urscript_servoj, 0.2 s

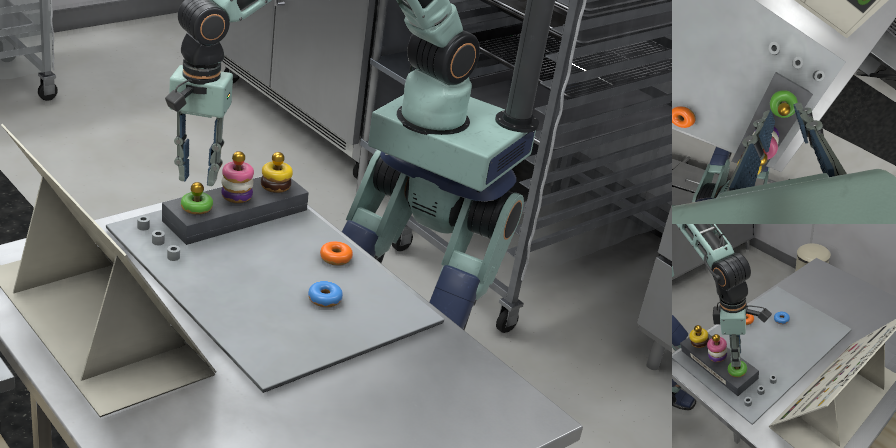R joints 12 33 -9 86 6 62 -48, 548 -176 128, 0 0 -100, 43 -91 0, 38. Torso joints 343. Base. Camera 1871 941 1098, -72 -45 -52, -57 81 9
servoj([0.2145, 0.5726, -0.1636, 1.4954, 0.0998, 1.0812, -0.8385])
rq_move(185)
set_torso([0.343])
set_base([0.000, 0.000, 0.0000])

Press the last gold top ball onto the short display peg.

servoj([0.2103, 0.5379, -0.1654, 1.4579, 0.0923, 1.1538, -0.8290])
